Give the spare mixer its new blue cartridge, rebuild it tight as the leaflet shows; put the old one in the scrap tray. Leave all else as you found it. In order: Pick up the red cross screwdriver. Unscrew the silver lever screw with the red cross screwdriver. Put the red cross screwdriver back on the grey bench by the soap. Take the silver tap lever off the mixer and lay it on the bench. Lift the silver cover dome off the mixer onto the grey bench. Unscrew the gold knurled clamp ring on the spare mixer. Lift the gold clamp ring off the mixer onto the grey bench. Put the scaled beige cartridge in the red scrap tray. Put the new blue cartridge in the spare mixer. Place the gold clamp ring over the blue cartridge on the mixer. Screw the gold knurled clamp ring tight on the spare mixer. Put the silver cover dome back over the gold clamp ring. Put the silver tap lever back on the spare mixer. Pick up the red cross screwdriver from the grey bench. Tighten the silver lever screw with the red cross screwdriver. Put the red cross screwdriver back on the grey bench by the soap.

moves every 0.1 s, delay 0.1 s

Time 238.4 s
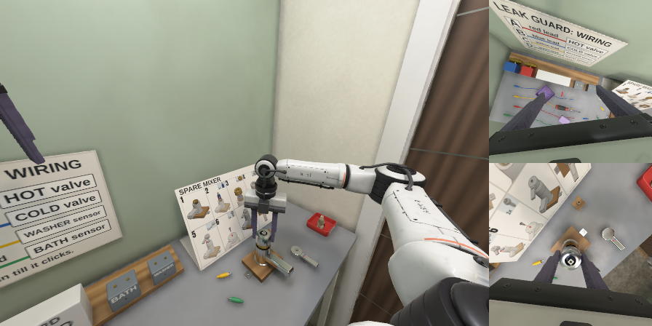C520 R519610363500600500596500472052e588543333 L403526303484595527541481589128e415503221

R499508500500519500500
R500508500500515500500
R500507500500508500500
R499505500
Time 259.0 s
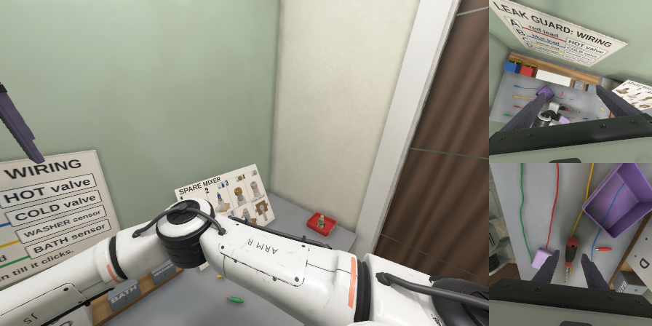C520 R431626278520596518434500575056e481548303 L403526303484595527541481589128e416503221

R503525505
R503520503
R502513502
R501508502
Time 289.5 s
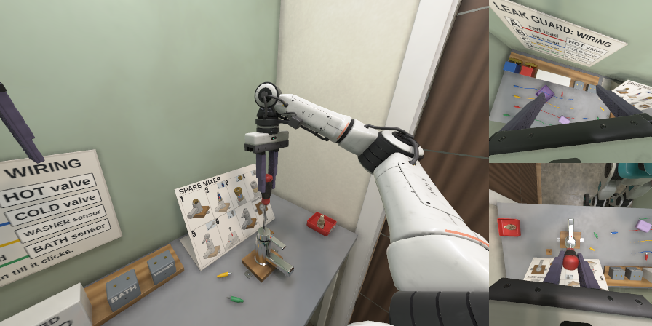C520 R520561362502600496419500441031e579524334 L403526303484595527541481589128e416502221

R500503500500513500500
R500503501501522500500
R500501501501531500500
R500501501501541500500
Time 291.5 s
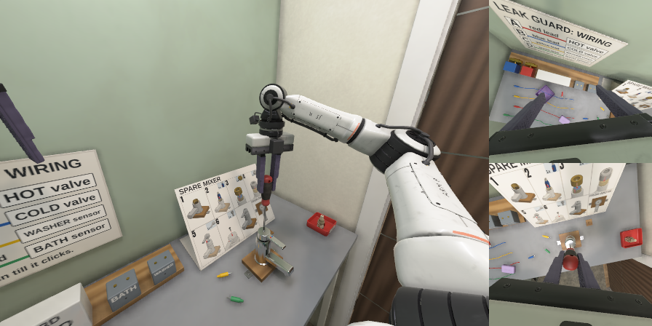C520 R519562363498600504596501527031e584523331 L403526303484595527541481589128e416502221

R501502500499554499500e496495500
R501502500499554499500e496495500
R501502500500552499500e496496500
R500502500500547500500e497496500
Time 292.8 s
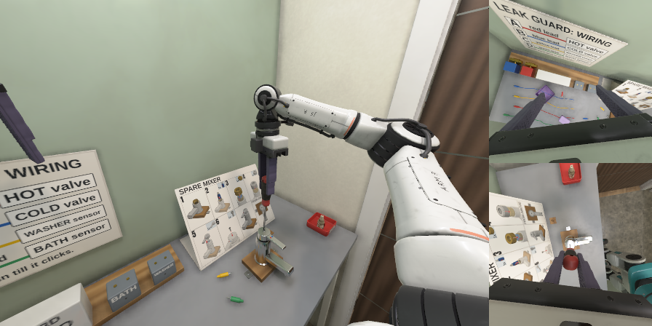C520 R520562363504600501542500409031e582519331 L403526303484595527541481589128e416503221

R500495500500489500500
R500495500501478500500
R499496500501468500500
R499498500500458500500
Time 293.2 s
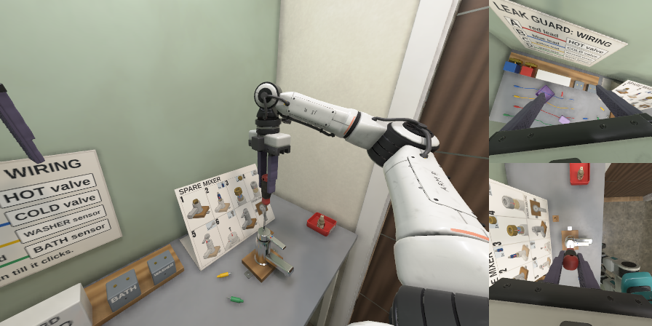C520 R520561363503600503558500419031e582520331 L403526303484595527541481589128e416503221

R500500500500450500500
R500500501500447500500e503503499
R499500501500447500500e502501499
R499499500500446500500e502503500
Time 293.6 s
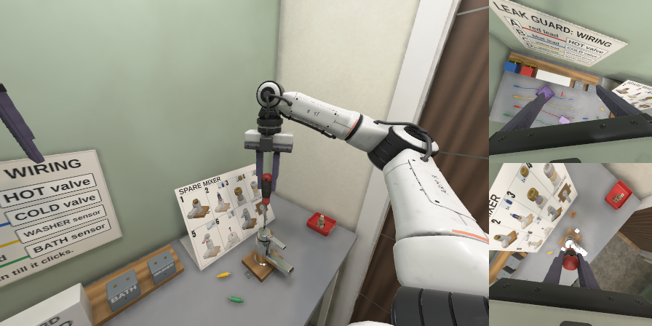C520 R520560363501600504597500478031e583521331 L403526303484595527541481589128e416502221

R499499500500446500500e502504501
R500500500500447500500e501504501
R500500499500447500500e501504500
R500500499500446500500e501503501
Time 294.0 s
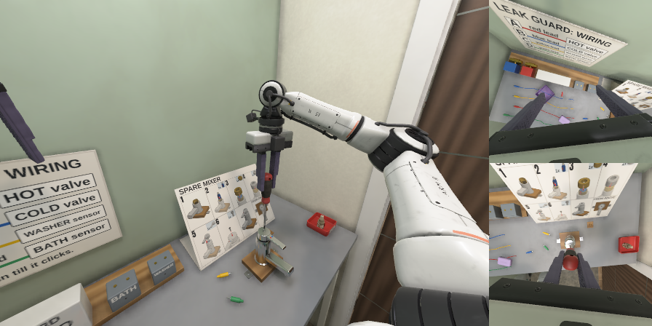C520 R519560363498600504583500556031e583523331 L403526303484595527541481589128e416502221

R500499500500446500500e500502501
R500500499500446500500e499502501
R499500499500446500500e498502501
R499499499500447500500e497500502
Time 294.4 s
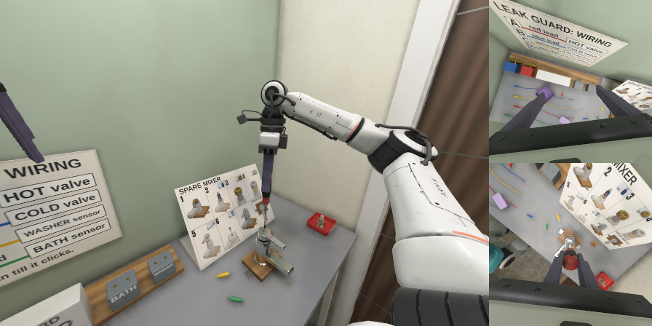C520 R519560363496600500503500600031e583524332 L403526303484595527541481589128e416502221

R500500499500447500500e497500502
R501500499500446500500e497500502
R500500500500446500500e496500502
R500500500500446500500e495499502
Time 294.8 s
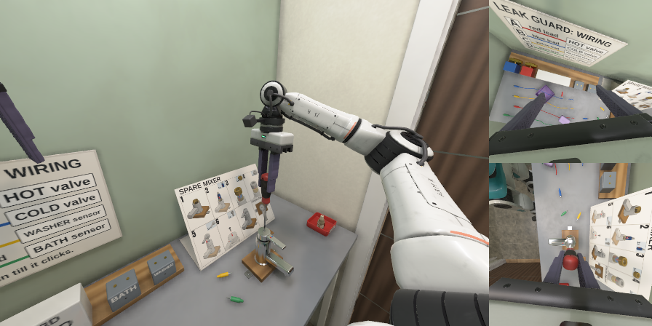C520 R519560362496600497437500577031e582524333 L403526303484595527541481589128e416502221

R501500500500446499500e496500502
R501499500500446499500e496500502
R500500500500448500500e497500501
R500500500500453500500e498500500
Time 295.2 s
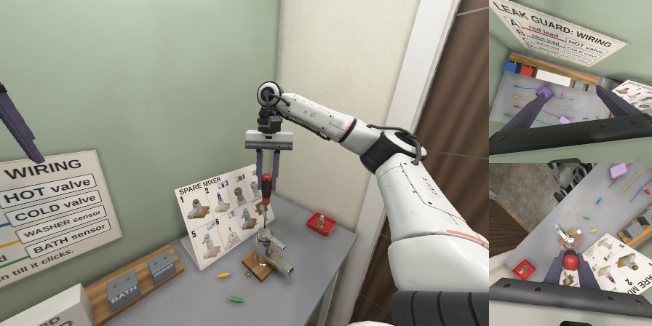C520 R520561362500600496400500505031e580524333 L403526303484595527541481589128e416503221

R501500500500459500500e499500500
R501501500500470500500
R500502500500482500500
R500503500
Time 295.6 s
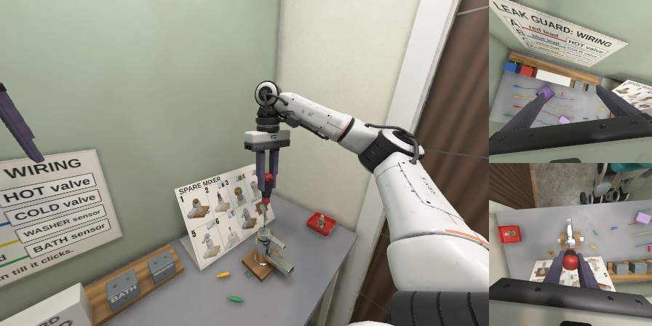C520 R520561362502600496415500447031e579524334 L403526303484595527541482589128e416502221

R500504500500501500500
R500504500500507500500
R500504500500513500500
R500505500500522500500
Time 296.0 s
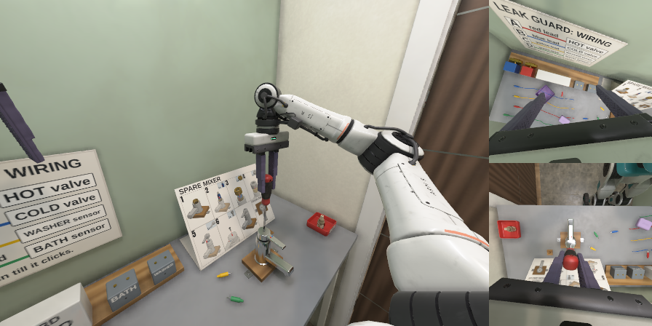C520 R520561362502600497417500445031e579525334 L403526303484595527541481589128e416502221

R500505500500531500500
R500505501500541500500
R500505501499549500500e505500497
R500505501500552500500e506499497
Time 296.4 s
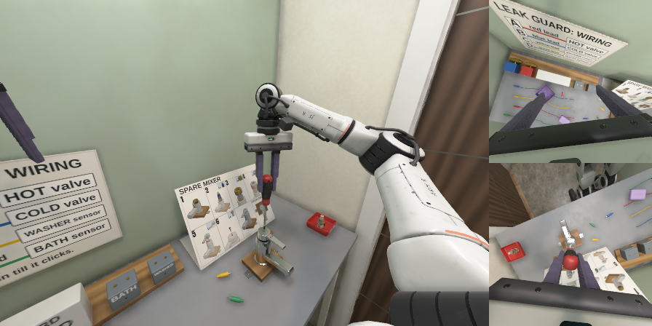C520 R520561362501600496401500487031e580525334 L403526303484595527541481589128e416502221

R500505501500554500500e506501498
R500505502500555500500e506502498
R500505502500555500500e505502498
R500505502500555500500e505502498
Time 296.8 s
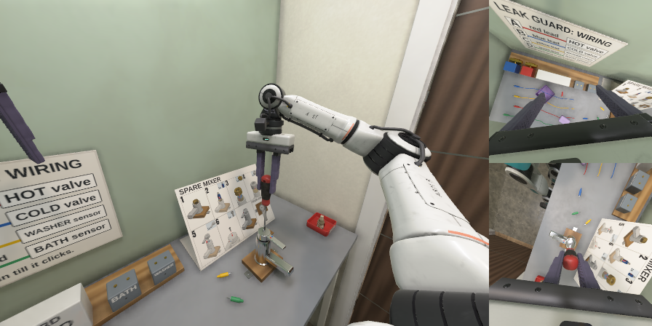C520 R519562362497600497422500563031e582525333 L403526303484595527541481589128e416503221

R500505502500555500500e504502498
R500505502500554500500e504501498
R500505502501554499500
R501505502501555499500
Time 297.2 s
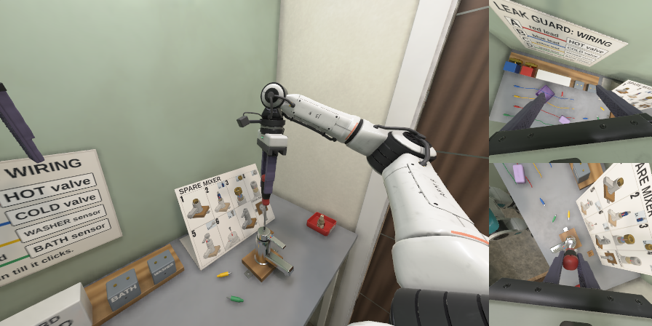C520 R519561363495600499494501600031e583524332 L403526303484595527541481589128e416502221

R501505502500555499500
R501505502500555499500
R501505502500555499500e501496498
R502505501500555499500e501495498
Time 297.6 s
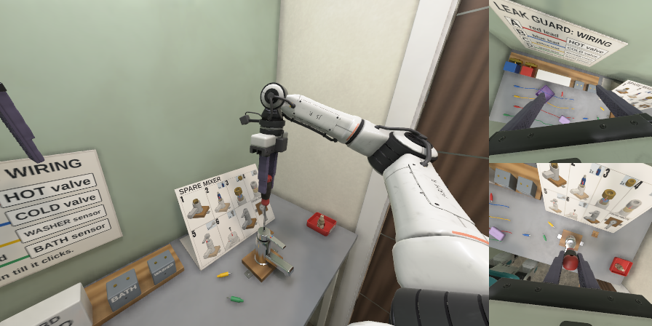C520 R519562363497600503576501564031e584524332 L403526303484595527541481589128e416502221

R502505501500555499500e499497499
R502505501500555499500e498497500
R502506501500554499500e497496500
R502506501500554499500
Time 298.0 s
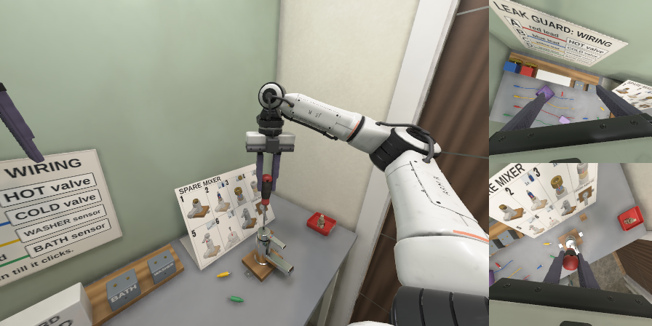C520 R519561363499600504600501497031e583522331 L403526303484595527541481589128e416502221

R502505502499554499500
R501505502499549499500
R501505501500542499500
R501505500500530499500e499497499
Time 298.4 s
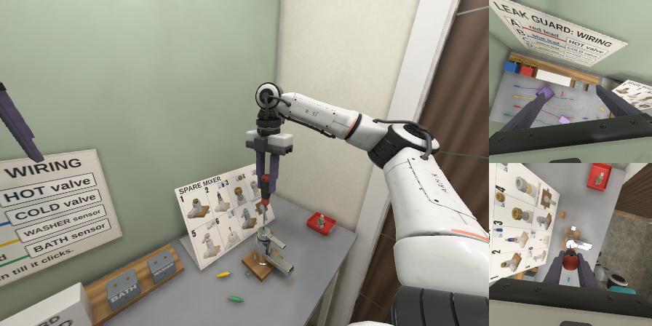C520 R520561363502600503569500427031e582520331 L403525303484595527541481589128e416502221

R501505500500519499500e500497499
R501505501500510499500
hold
hold
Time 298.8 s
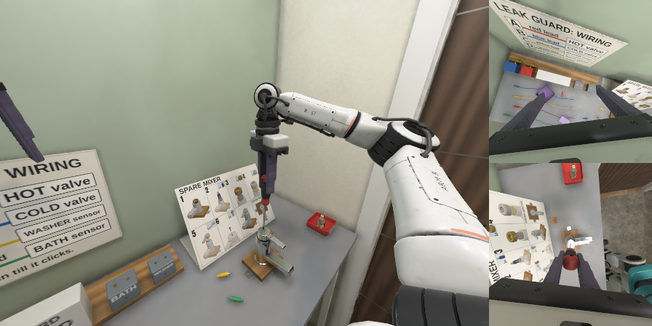C520 R520561363503600502542501409031e581519331 L403525303484595527541481589128e416502221

R501504500
R501503500
R501501501499497499500
R501499501499493499500
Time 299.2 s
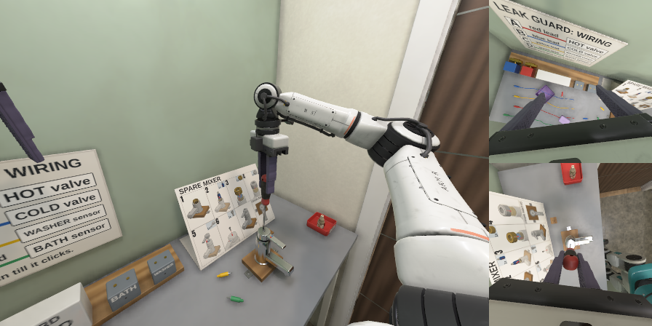C520 R520561363504600502544500410031e581519331 L403526303484595527541481589128e416502221

R500497500500484500500
R500496500501473500500
R500497500500463500500
R499499500500455500500e503502500
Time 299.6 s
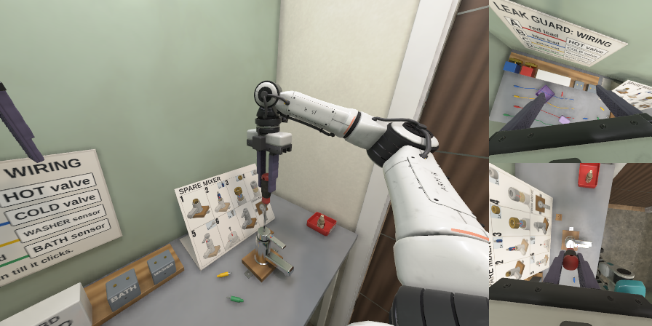C520 R520560363503600503575500434031e581520331 L403525303484595527541481589128e416502221

R499499501500451500500e504502499
R499499500500450500500e503503500
R499500500500450500500e503505500
R500500500500450500500e503505500
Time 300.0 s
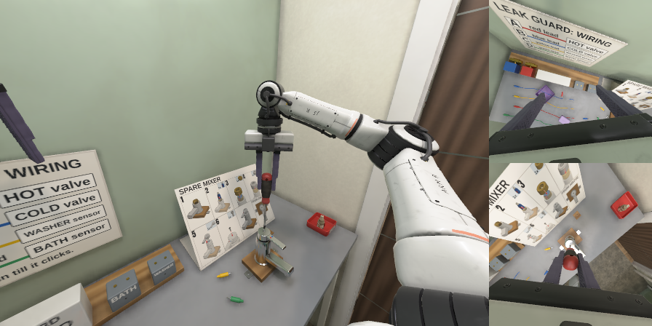C520 R519560363501600504600500495031e582521331 L403526303484595527541481589128e416503221

R500500500500450500500e502504500
R500499500500450500500e502503500
R500499500500450500500e501503501
R500500500500450500500e500503501
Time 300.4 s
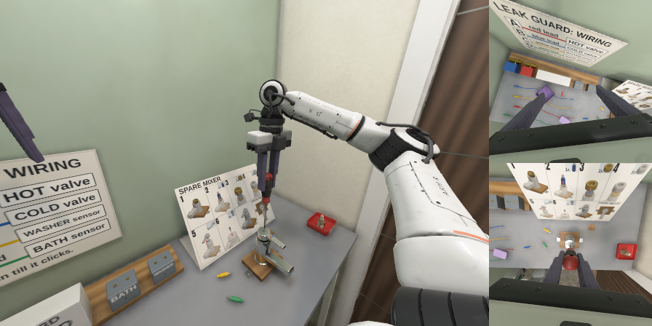C520 R519560363497600503568500573031e583523331 L403526303484595527541481589128e416502221

R499501499500450500500e500503501
R499500499499450500500e499502501
R500500499499450500500e498501501
R500500499500450500500e498501501
